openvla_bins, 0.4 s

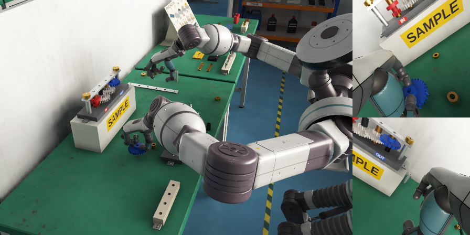R -76 -180 1597, -7 82 57, -95 -23 21, 34, tips 24 21 138, 23 96 140, 9 54 92. L -156 121 1336, -6 83 56, 94 23 -25, 10, tips 24 -35 133, 27 -77 135, 8 -55 79. Base. Camera 877, 0 -84 -55

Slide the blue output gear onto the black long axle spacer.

128 128 128 128 128 128 73 128 128 128 128 128 128 128 128 128 173 82 152 128 159 149 0 128 128 128 128 128 128 128 128 128 128 128 128
